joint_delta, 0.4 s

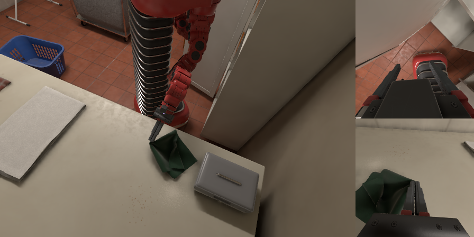R joints 108 16 21 24 16 -32 -156, -333 -685 981, -62 -47 -62, -61 79 0, 2. L joints -7 5 -32 36 -87 -39 -50, 407 169 745, 0 0 -100, 0 -100 0, 80. Torso joints 612. Camera -451 -1032 1750, 29 45 -84, 92 -38 12

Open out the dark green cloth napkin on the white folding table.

R511506515469511527481501
